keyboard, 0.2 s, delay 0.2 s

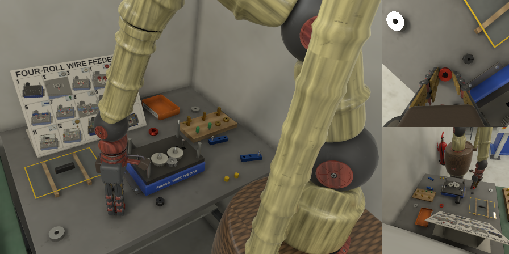R -156 703 603, 0 100 0, 4 0 100, 37. Base. Camera 726, 5 57 82, 100 -8 0

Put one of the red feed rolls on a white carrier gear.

> d4 r26 w5 q1 x9
